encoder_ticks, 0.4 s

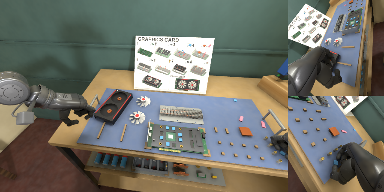R joints 95 91 -105 100 104 -38 -27, 438 -461 5, 0 0 -100, 89 45 0, 11, tips 18 29 106, 18 65 107, 6 43 74, -10 41 66, -21 39 60. L joints 69 84 -55 123 99 -60 -14, 405 287 123, 0 0 -100, -64 77 0, 10, tips 17 -29 107, 18 -65 108, 7 -43 74, -10 -40 66, -22 -39 60. Torso joints 205. Base. Camera 144 13 516, 73 12 -68, 14 -99 -2
3127,3078,853,3183,3228,1618,1739,11,18,29,106,18,65,107,6,43,74,-10,41,66,-21,39,60,2829,2999,1417,3443,3172,1364,1893,10,17,-29,107,18,-65,108,7,-43,74,-10,-40,66,-22,-39,60,205,0,0,2048

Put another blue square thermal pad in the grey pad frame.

3127,3077,853,3183,3228,1618,1739,2,18,34,106,19,58,108,6,44,73,-10,41,66,-21,39,60,2830,2999,1417,3442,3172,1364,1893,10,17,-29,107,17,-64,108,7,-43,74,-10,-40,65,-21,-39,59,205,0,0,2048
